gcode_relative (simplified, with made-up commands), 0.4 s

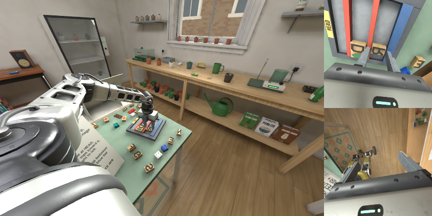R 312 -345 1241, 0 0 -100, 0 -100 0, 110. L 431 436 870, -1 0 -100, 30 -95 0, 45. Base. Head 40 36. Camera 107 56 1374, 62 52 -59, 64 -77 0

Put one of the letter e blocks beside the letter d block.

T2 G91 G1 X-32.0 Y32.6 Z27.8 A0.2 B-1.0 C3.8 S45.0
